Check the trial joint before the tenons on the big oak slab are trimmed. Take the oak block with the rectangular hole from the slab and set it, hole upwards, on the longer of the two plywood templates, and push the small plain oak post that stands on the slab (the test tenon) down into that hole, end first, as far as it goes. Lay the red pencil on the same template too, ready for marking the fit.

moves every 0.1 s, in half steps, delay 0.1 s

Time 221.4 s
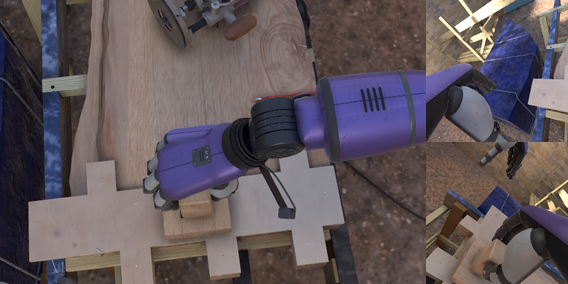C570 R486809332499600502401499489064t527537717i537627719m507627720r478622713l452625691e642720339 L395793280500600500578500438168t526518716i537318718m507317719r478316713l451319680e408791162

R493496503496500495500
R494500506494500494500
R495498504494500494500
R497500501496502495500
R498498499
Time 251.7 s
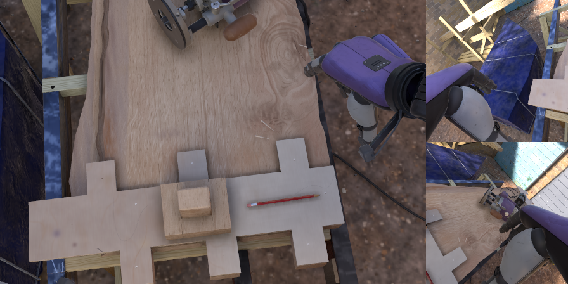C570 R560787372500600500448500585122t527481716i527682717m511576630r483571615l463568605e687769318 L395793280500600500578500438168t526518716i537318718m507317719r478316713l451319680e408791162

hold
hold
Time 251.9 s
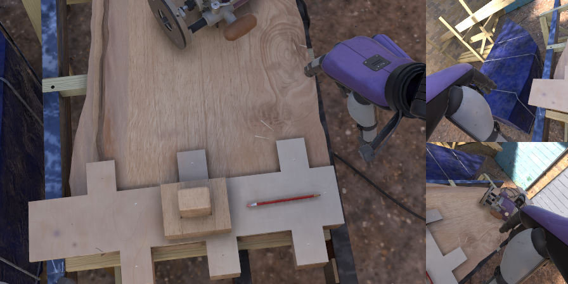C570 R560787372500600500448500585122t527481716i527682717m511576630r483571615l463568605e687769318 L395793280500600500578500438168t526518716i537318718m507317719r478316713l451319680e408791162

hold
hold
hold
hold
hold
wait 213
done
